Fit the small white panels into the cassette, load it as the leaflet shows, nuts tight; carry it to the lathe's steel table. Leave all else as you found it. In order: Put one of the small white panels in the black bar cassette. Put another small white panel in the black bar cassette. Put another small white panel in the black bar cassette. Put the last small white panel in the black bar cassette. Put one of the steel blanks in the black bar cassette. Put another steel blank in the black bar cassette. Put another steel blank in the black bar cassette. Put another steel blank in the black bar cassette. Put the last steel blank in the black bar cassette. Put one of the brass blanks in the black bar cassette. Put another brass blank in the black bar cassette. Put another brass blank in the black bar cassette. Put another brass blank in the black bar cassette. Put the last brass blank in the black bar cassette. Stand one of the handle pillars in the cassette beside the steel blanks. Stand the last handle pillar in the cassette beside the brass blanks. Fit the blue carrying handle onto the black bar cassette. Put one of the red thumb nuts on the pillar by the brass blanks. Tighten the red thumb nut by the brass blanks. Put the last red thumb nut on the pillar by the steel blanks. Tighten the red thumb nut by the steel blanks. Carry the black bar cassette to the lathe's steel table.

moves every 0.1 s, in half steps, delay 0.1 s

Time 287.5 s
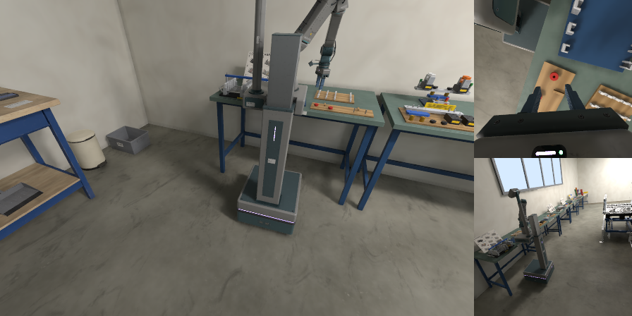C535 R640611617500600501492499600048e620475575

R500570502
R500568500e549538563
R502564500e539536563
R502552500e528532558
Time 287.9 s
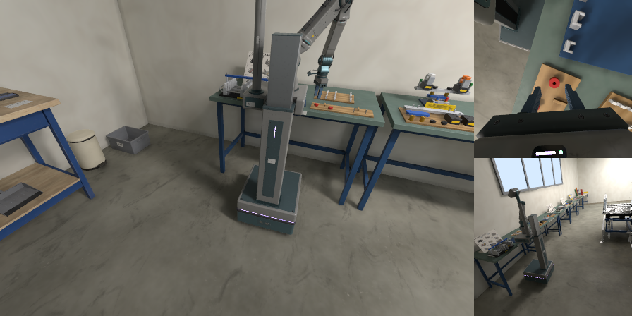C535 R640626617500600500492500600048e632483586

R500528500e513516535
Re501502514
hold
hold
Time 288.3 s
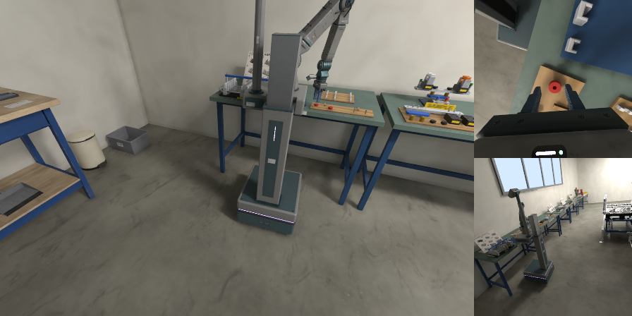C535 R640631617501600500492500600048e636487594

hold
R502512502
R504524504e516520523
R506530506e520524525
